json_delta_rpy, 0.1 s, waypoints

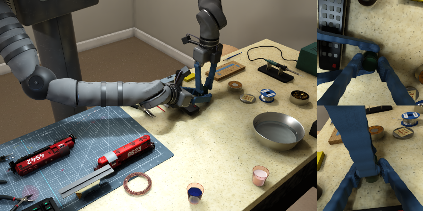R 557 211 21, 19 90 -39, 98 -21 0, 33. L 558 214 53, -1 0 -100, 19 98 0, 27. Camera 1032 -616 648, -52 63 -58, 77 64 0

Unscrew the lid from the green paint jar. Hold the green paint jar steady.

{"right": {"position": {"x": -0.7, "y": -0.3, "z": 0.6}, "rotation": {"roll": 0.2, "pitch": -0.2, "yaw": 0.0}, "grip": 0.18}, "left": {"position": {"x": 0.3, "y": 0.1, "z": 0.2}, "rotation": {"roll": -0.4, "pitch": -0.3, "yaw": 6.0}, "grip": 0.15}}
